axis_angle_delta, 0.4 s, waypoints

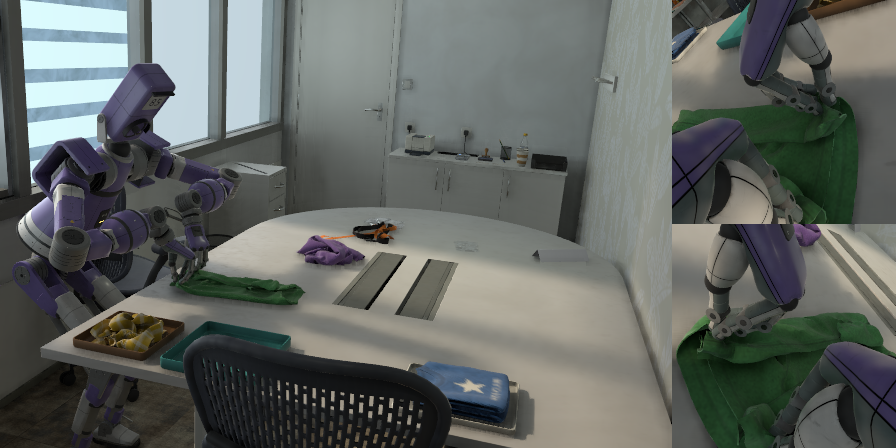R 373 -76 43, -7 -6 -100, 76 65 -9, 0, tips 14 36 126, 19 51 126, 4 52 127, -13 47 122. L 358 41 42, -7 6 -100, -77 64 9, 0, tips 13 -40 125, 20 -45 124, 5 -48 126, -13 -46 122. Base. Camera 1412 -1862 782, -28 93 -26, 95 30 6

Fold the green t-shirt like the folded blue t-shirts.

right position: 0.6 0.0 1.7; rotation: -0.69 0.73 0.03 2.3; gripper: 0.0; thumb: 0.3 2.7 -1.0; index: 0.0 -1.5 -0.6; middle: 0.1 -0.9 -0.4; ring: 0.0 0.0 0.0
left position: 0.6 0.1 1.6; rotation: 0.62 0.78 0.01 2.4; thumb: 0.5 -2.3 -0.9; index: -0.1 0.9 -0.4; middle: 0.0 0.7 -0.4; ring: 0.0 0.0 0.0
